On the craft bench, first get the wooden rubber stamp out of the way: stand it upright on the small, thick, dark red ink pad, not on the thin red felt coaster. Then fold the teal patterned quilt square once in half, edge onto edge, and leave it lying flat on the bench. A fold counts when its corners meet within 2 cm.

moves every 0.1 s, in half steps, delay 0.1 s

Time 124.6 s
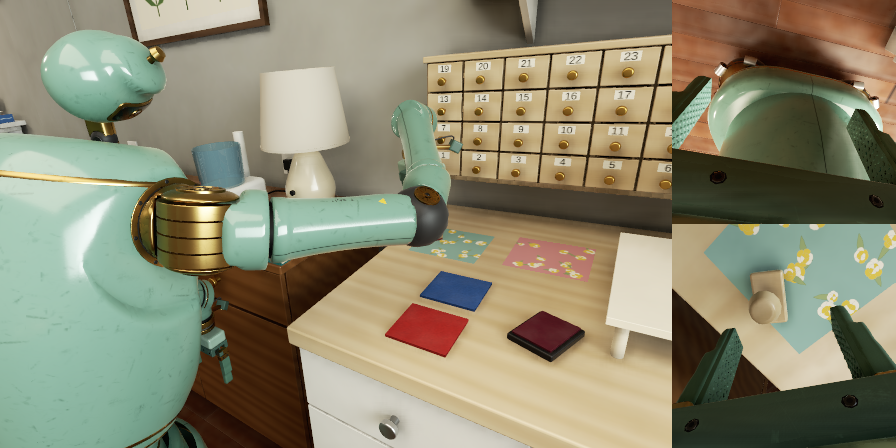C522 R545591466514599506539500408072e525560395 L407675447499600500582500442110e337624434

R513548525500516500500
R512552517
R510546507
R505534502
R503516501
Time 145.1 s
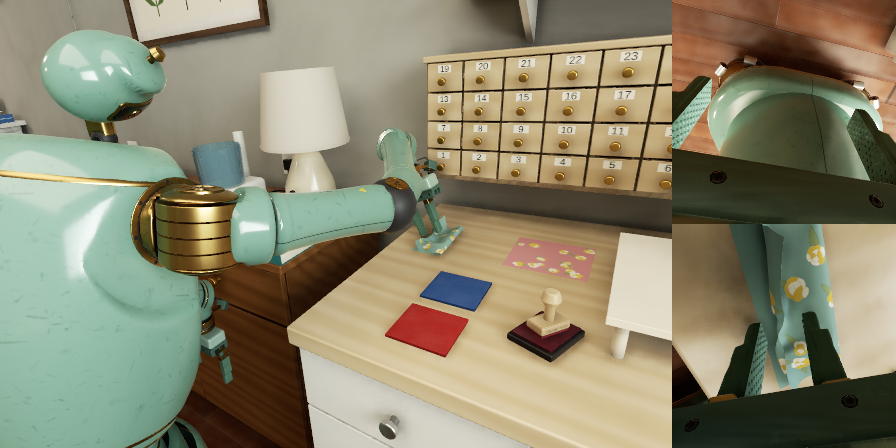C522 R547602469531592477575461446030e518560411 L407675447499600500582500442110e337624434

hold
hold
R495488502
R489472505
R486466502504502505500e508468494
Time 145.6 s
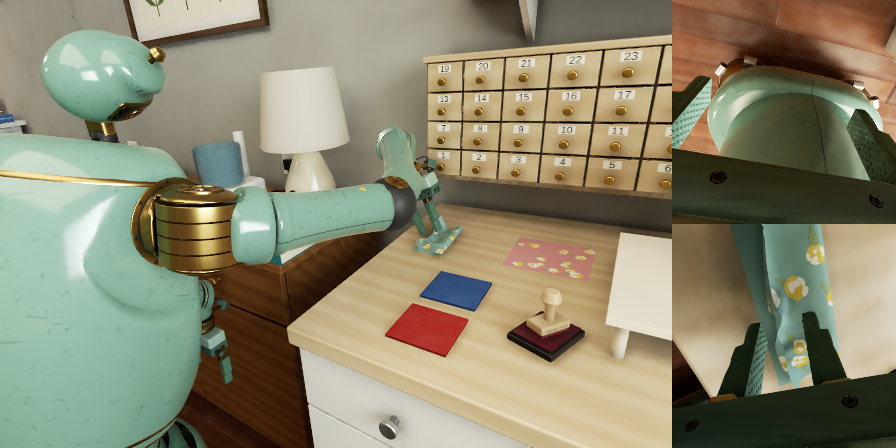C522 R546600470532592477574461446030e518559411 L407675447499600500582500442110e337624434

R483470492509502511500e518470477
R485480485514500518500
R484490483517500523500
R485496480518500527500
R486496478518500527500
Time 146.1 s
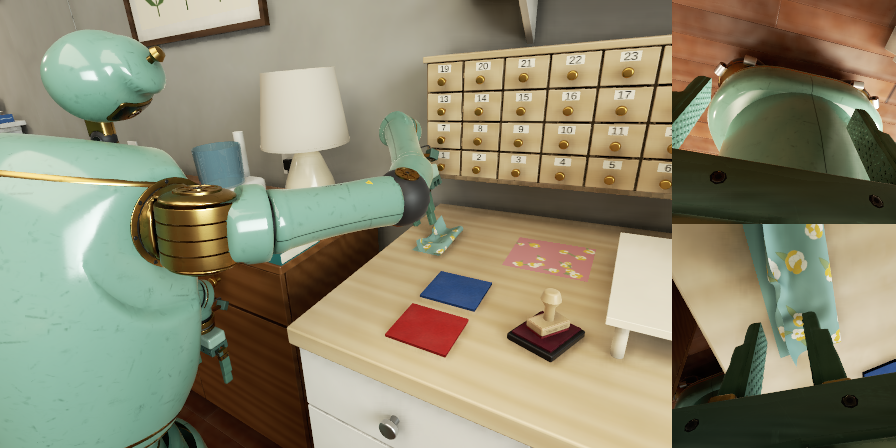C522 R542595467518597487578477442030e522555405 L407675447499600500582500442110e337624434

R488496477518500525500
R488496479516500521500
R492496486511500515500
hold
R497498499501500502500
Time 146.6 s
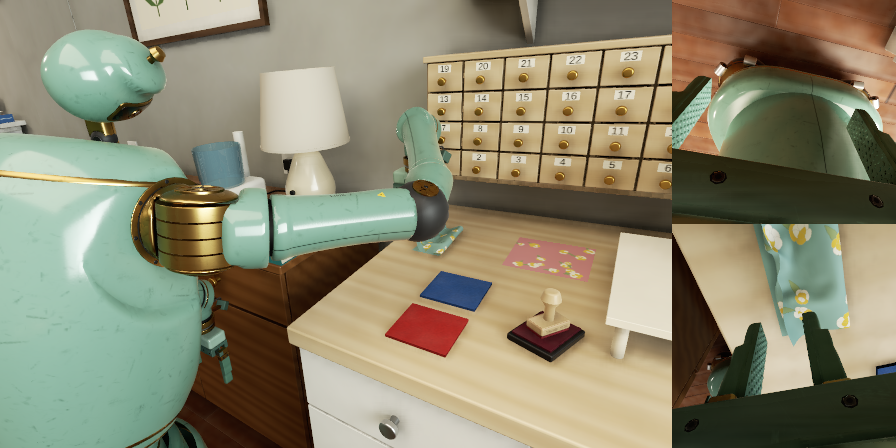C522 R540595462501600500581499441030e526557394 L407675447499600500582500442110e337624434

hold
R500498500500500500470
R511500510508500494500
R526502524519500487500
R537502530525500482500
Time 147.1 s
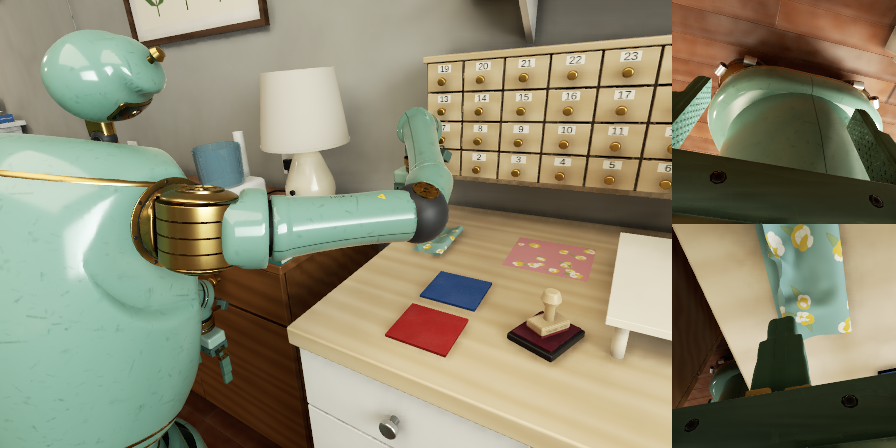C522 R541595464503600504580500441000e526558393 L407675447499600500582500442110e337624434

R541500534528500479500
R542498536529500476500
R542498536529498476500
R541498534530498478500
R539498533528500479500
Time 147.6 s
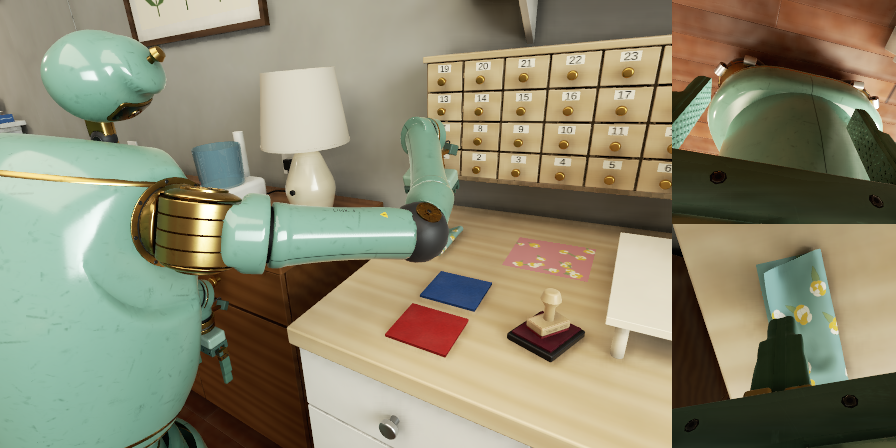C522 R553595474522593531581500441000e526566390 L407675447499600500582500442110e337624434

R529508526521500484500
R517524519
R506528513
R496522515
R488518518
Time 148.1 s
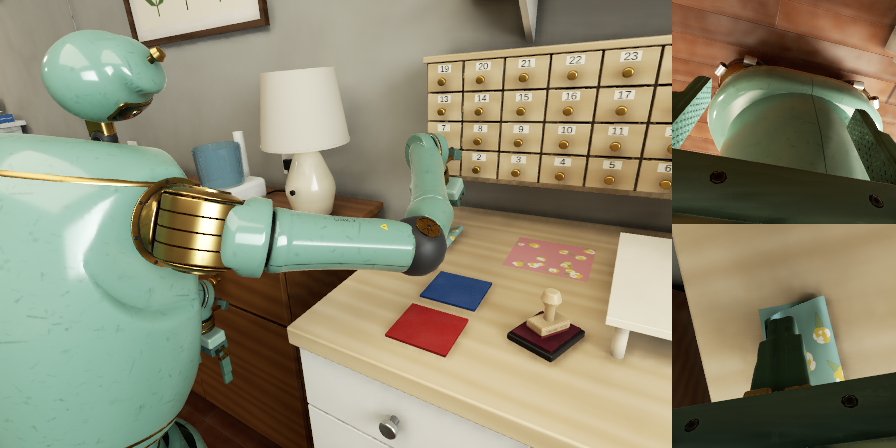C522 R557600479528588539581501441000e525571390 L407675447499600500582500442110e337624434

R488518516
R492518512
R495518509
R497516508
R498514505
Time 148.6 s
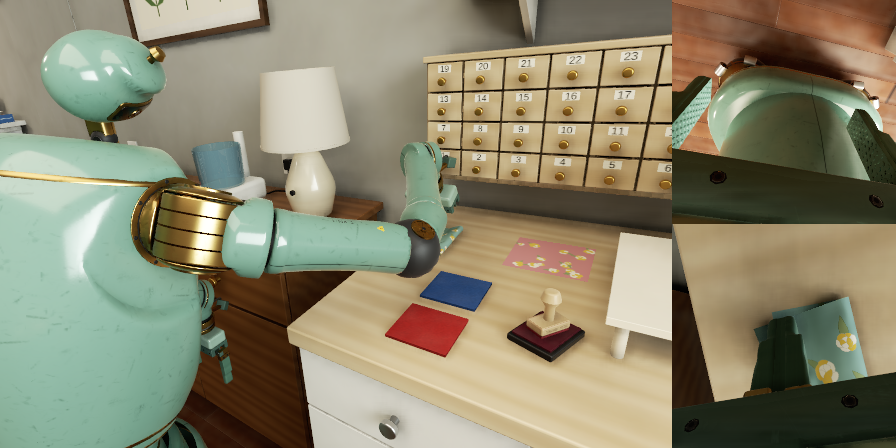C522 R555605483528588539581501441000e523572393 L407675447499600500582500442110e337624434

hold
R500510500
hold
R500508500
R499498498
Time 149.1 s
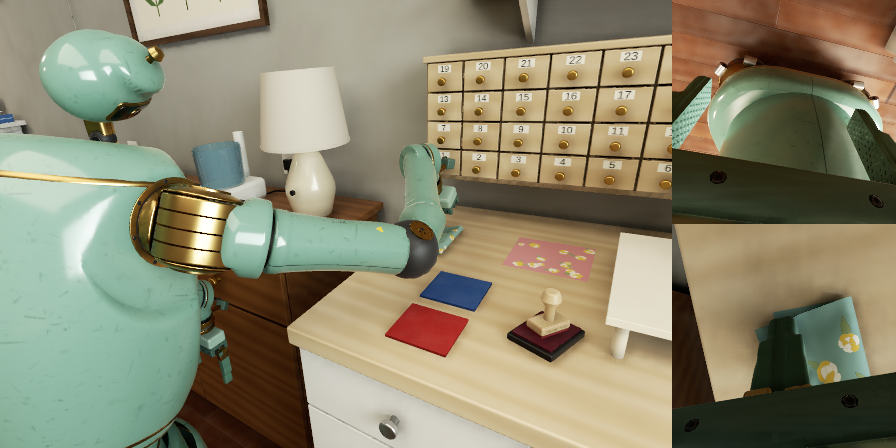C522 R555605483528587539581501441000e523573393 L407675447500600500582500442110e337624434

R499484498
R494466492
R487450481
R482454469495500502500
R479468461487500510500
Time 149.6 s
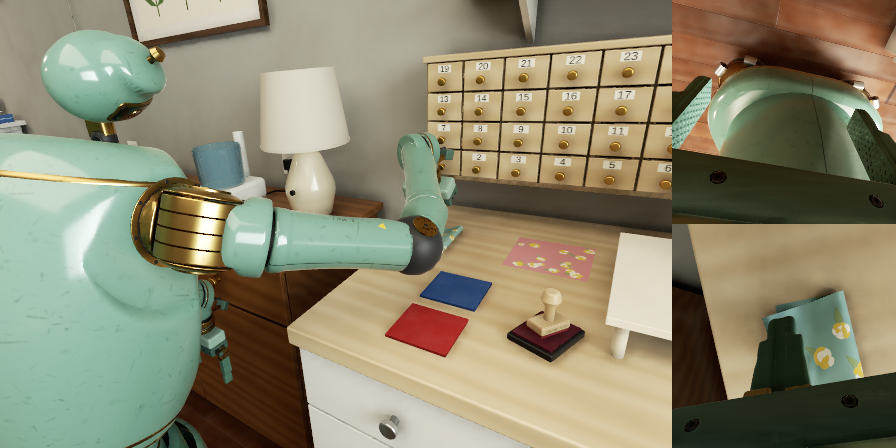C522 R554598481528588539581500441000e524571392 L407675447499600500582500442110e337624434

R475482459480500515500
R472494456476500519500
R470498452472500521500
R469500450472502521500
R472500451472502521500
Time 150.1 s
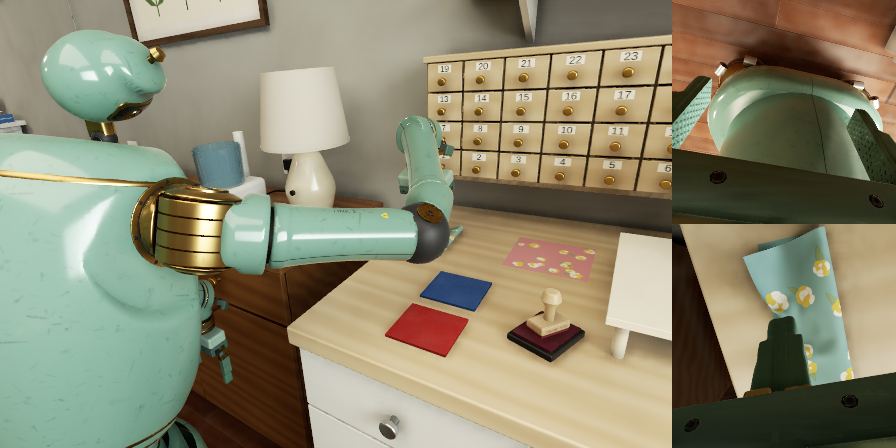C522 R547595469515597521581500441000e526565390 L407675447499600500582500442110e337624434

R472500451472500521500
R475500459477500517500
R481500467481500513500
R488500479489500509500
hold
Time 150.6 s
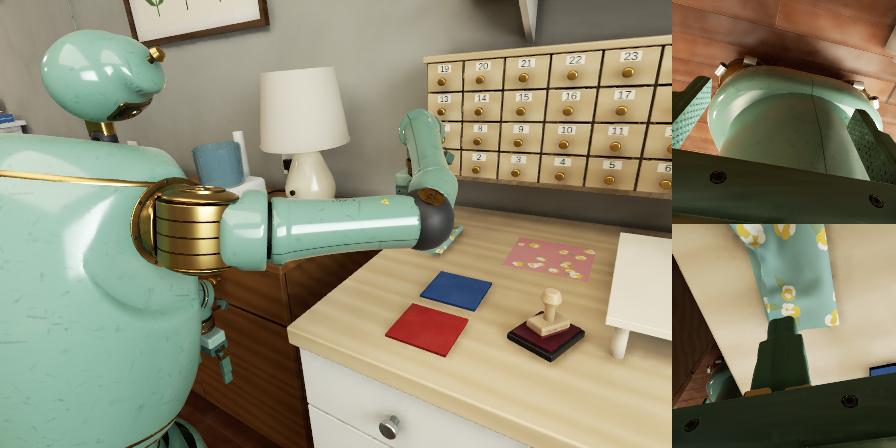C522 R541595459501600502581500441000e528559389 L407675447499600500582500442110e337624434

hold
R497498499498500501500
hold
hold
R517500514511500491500e497520499
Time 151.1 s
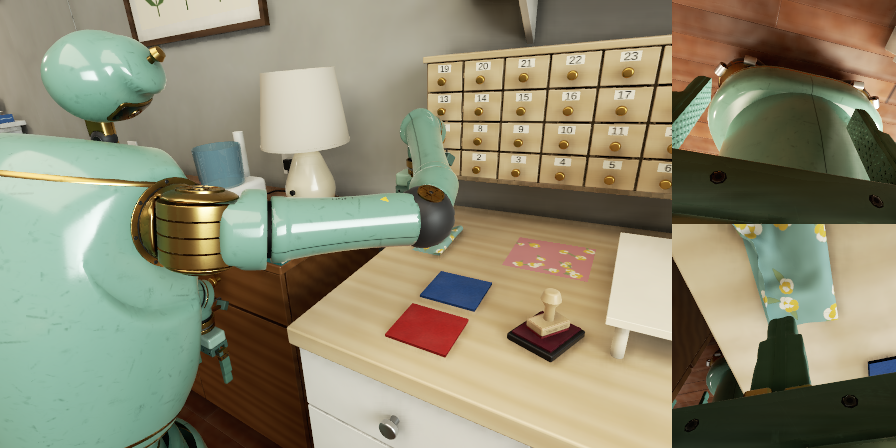C522 R540595459500600500581500441000e528558390 L407675447499600500582500442110e337624434

R536500528522500481500e494536496
R546502534530500478500e494538492
R548500535531500476500e496536486
R550500535533498475500
R550500535531498476500
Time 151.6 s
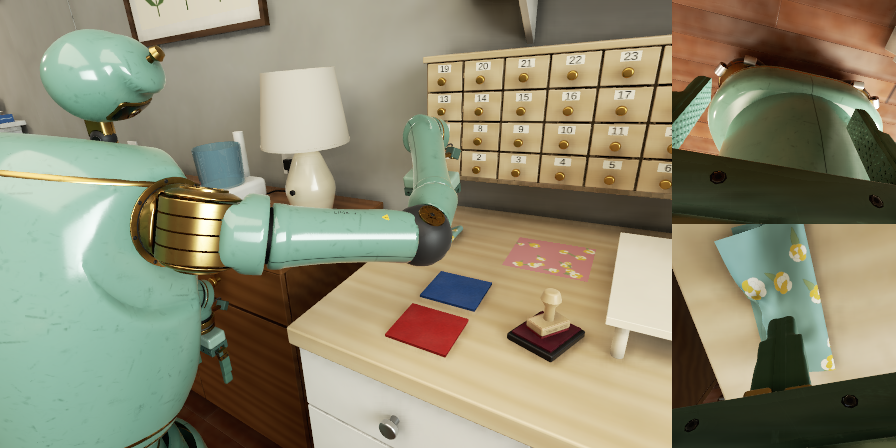C522 R550596466515597521580500441000e527565388 L407675447499600500582500442110e337624434

R547504532528500479500
R539510529522500481500
R530522524514500487500
R522528516
R517526508504500498500
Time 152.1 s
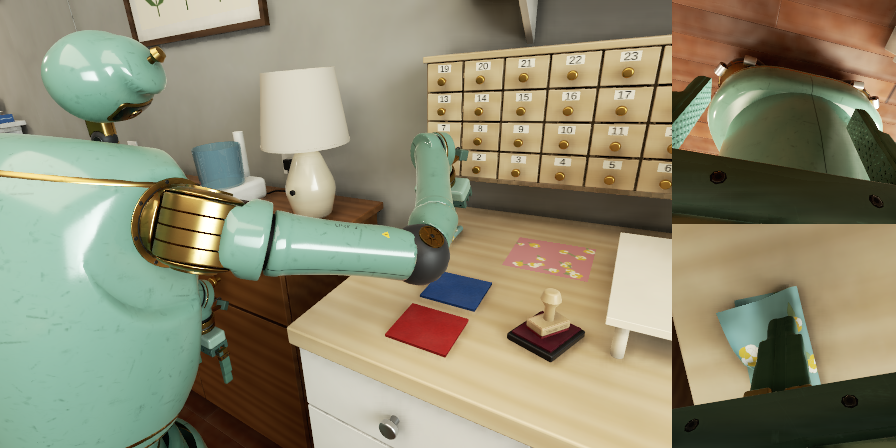C522 R560599474528588538581499441000e525572387 L407675447499600500582500442110e337624434

R512518503
R512514497
R511510495
R513508494
R514506496
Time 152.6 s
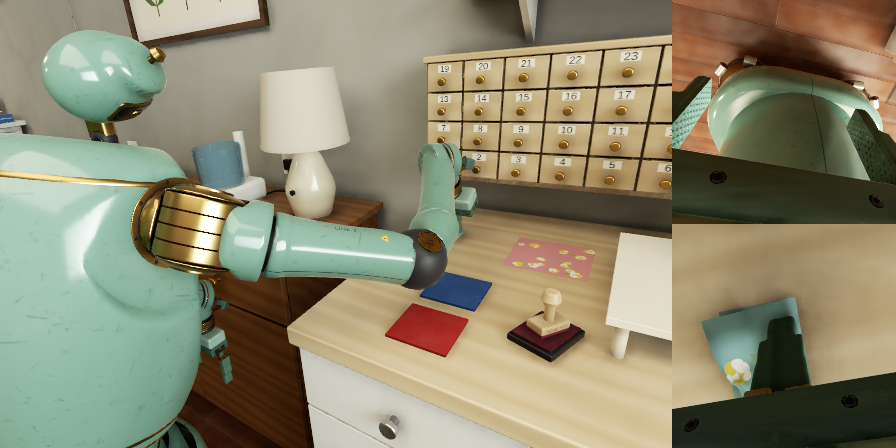C522 R564604474528588539581500441000e524574387 L407675447499600500582500442110e337624434

R510506498
R505506498
R504504498
R502508499
hold
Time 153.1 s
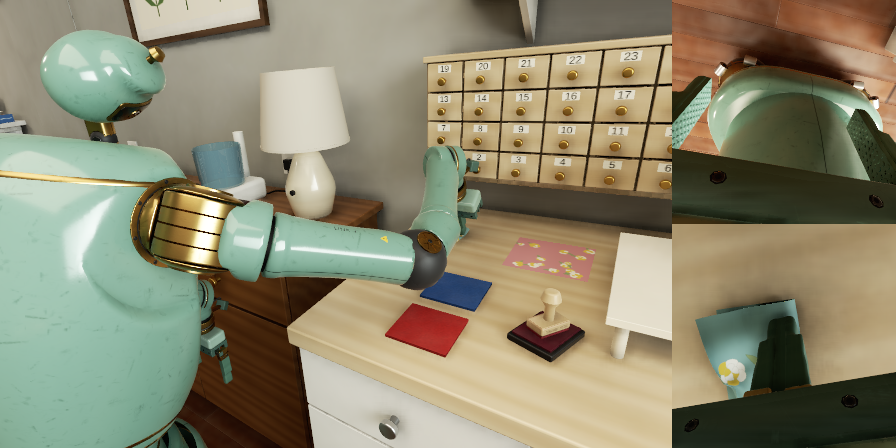C522 R566605473529587539581500441000e524574387 L407675447500600500582500442110e337624434

R499506498
R499494498
R498478496
R491462495
R480454494
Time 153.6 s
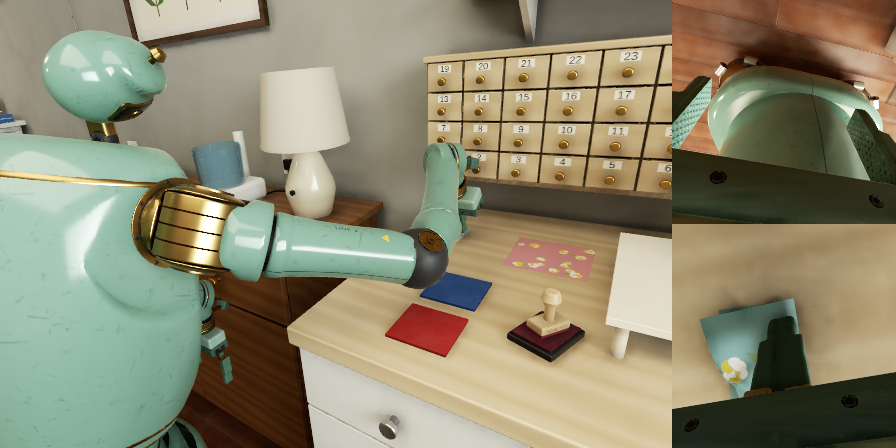C522 R566602473529588539581500441000e525574387 L407675447499600500582500442110e337624434

R472464497
R469474503
R471486504
R477492503
R487496501
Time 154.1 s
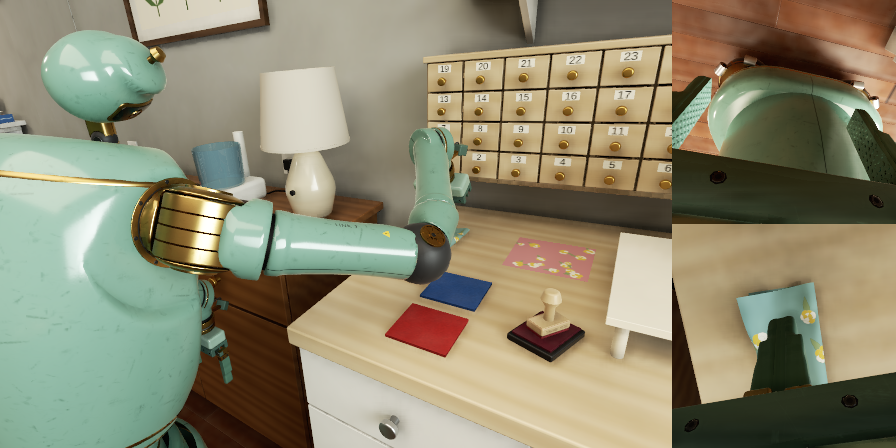C522 R559595473529587539581500441000e526571386 L407675447499600500582500442110e337624434

hold
hold
hold
R494508496489502509500
R489518494478504519500
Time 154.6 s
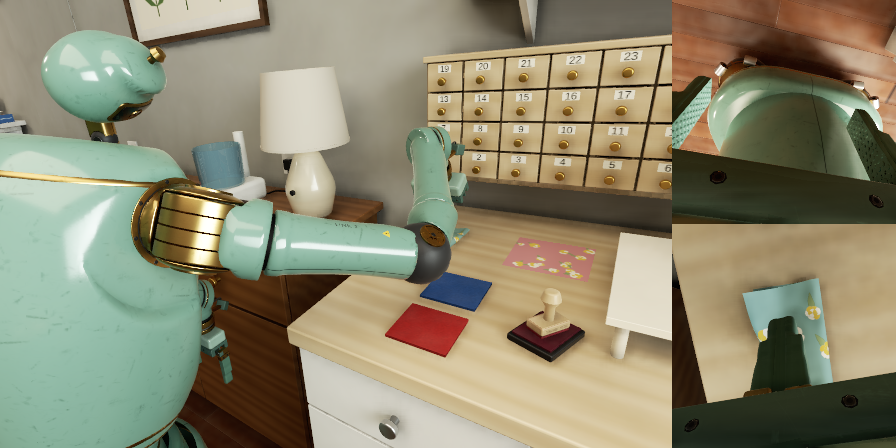C522 R558596473527589536580500440000e525571387 L407675447499600500582500442110e337624434

R486522493472506521500
R486522493474506520500
R491524495483504512500
R496524502
R493520505
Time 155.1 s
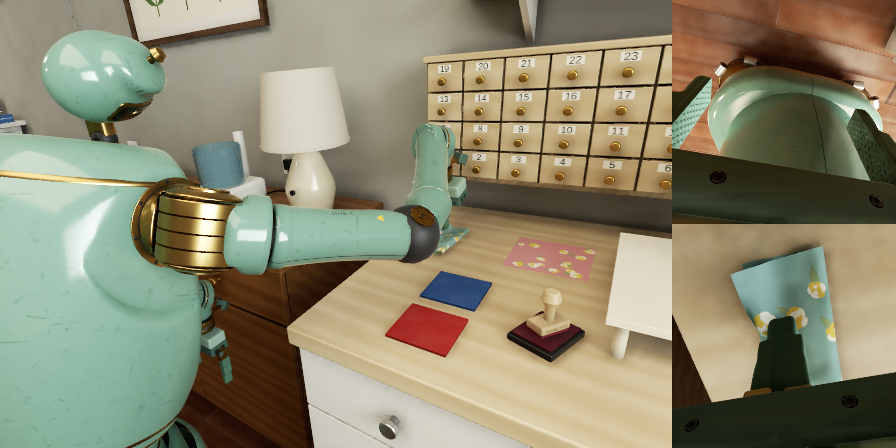C522 R555602472515597519578500438000e524568396 L407675447499600500582500442110e337624434

R486510508500500500500
R483506512
R486506513
R489508509
R490508507
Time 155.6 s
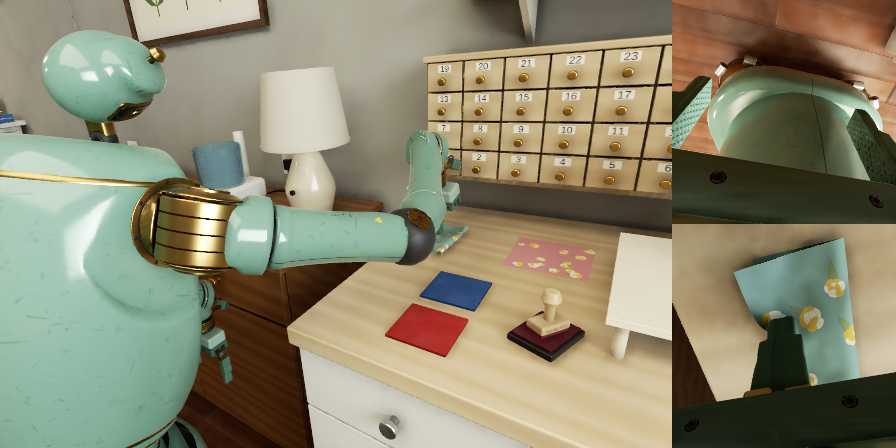C522 R552605475515597519578500438000e523569397 L407675447499600500582500442110e337624434

R493508503
R496508502
hold
hold
hold
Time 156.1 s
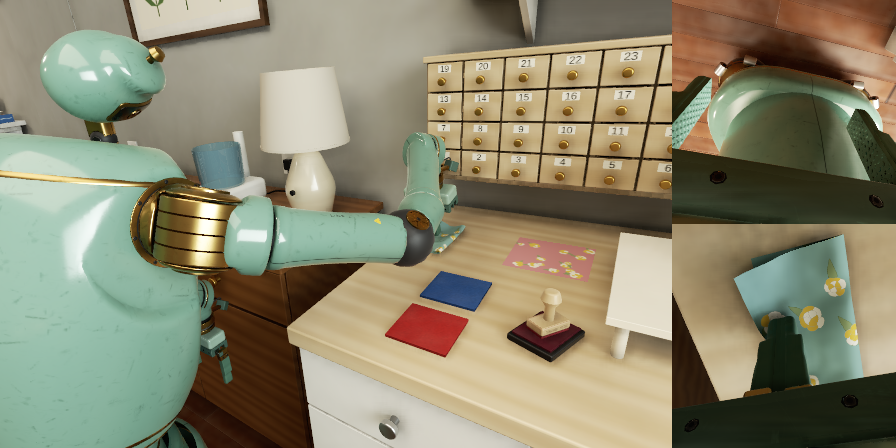C522 R551606475516597519578500437000e522570398 L407675447500600500582500442110e337624434

R498504501
R498490501
R500474500
R503454497
R508450492502500499500
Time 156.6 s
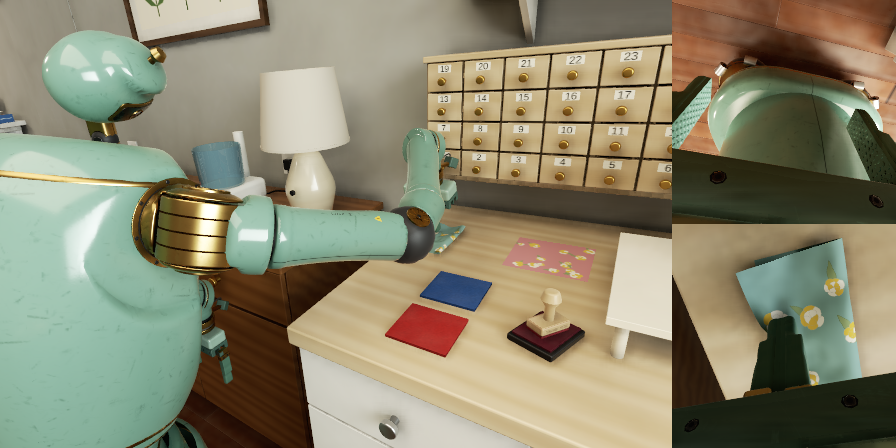C522 R551601475515597519578500438000e523568398 L407675447499600500582500442110e337624434

R515462494512498493500
R518478496521494484500
R520488496526494480500
R518492496524494481500
R512496497516496486500
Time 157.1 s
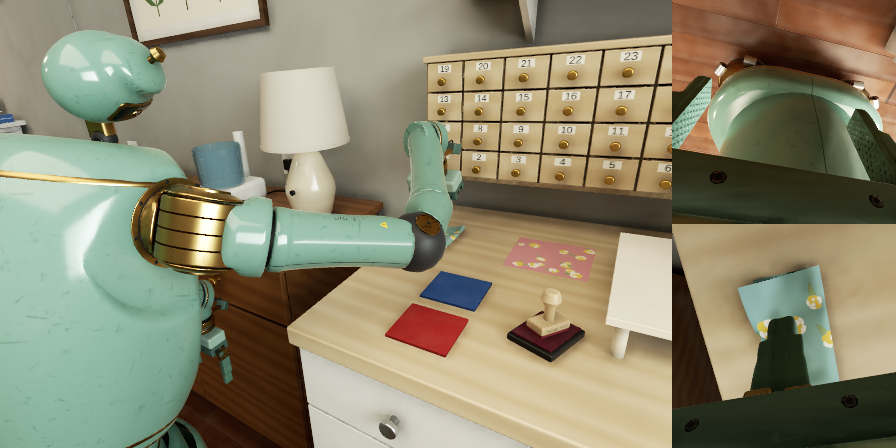C522 R555595474525591534580500440000e525569391 L407675447499600500582500442110e337624434

hold
R500498500
hold
R498498501
R493500514502500499500
